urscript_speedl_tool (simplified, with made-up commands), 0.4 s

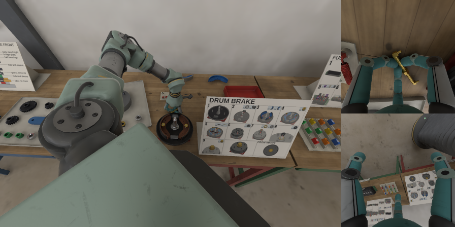R 522 218 -148, 0 100 0, -67 0 74, 142, tips 0 -82 147, 71 41 147, -71 41 147. L 20 677 509, -1 100 0, 63 0 -78, 6, tips 0 15 132, 7 -5 132, -8 -5 131. Base. Head 48 54. Camera 676, 0 81 59, 100 0 0

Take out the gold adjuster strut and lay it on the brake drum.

right: speedl(in_tool([0.000, 0.000, 0.000, 0.00, 0.00, 0.00]), a=5)
right: rq_move(0)
right: set_thumb([0.000, 0.000, 0.000])
right: set_index([0.000, 0.000, 0.000])
right: set_middle([0.000, 0.000, 0.000])
left: speedl(in_tool([0.000, 0.001, -0.012, 0.00, 0.00, 0.00]), a=5)
left: rq_move(255)
left: set_thumb([0.000, 0.000, 0.000])
left: set_index([0.000, 0.000, 0.000])
left: set_middle([0.000, 0.000, 0.000])
set_base([0.000, 0.000, 0.000])
set_head([0.00, 0.00])
